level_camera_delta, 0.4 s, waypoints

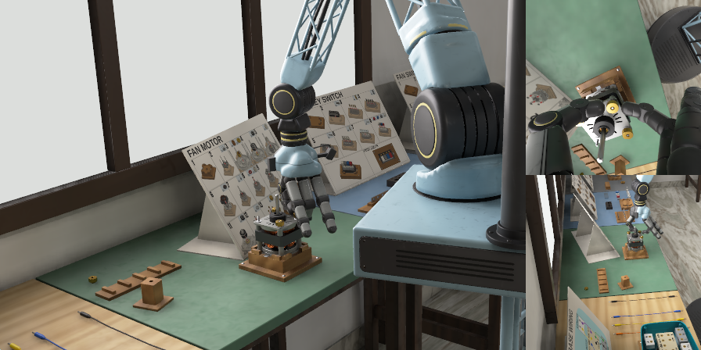R 47 606 1684, 0 100 0, 35 0 -94, 25, tips 0 -25 157, 30 119 162, 0 23 160, -30 121 160. Base. Camera 1524, -2 29 96, 100 6 0

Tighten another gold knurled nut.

R500500501500489500501t500500500i500506494m500500500r500504496 B500500500
